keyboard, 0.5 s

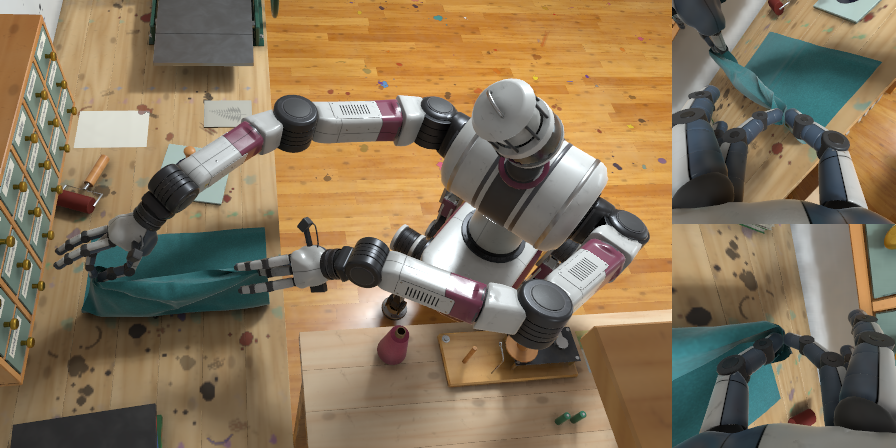R -362 1043 550, -63 62 -47, -72 -69 6, 0, tips 0 -10 144, 23 78 145, 0 7 145, -23 77 145. L -35 1046 582, -80 56 22, 55 54 64, 0, tips 0 9 145, 23 -77 145, 0 -9 146, -23 -78 145. Camera 1189, 8 83 55, 99 -10 0

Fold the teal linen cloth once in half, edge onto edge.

R> a6 f25 w38 i9 q4 l1 L> a5 f26 w41 k10 e12 j3
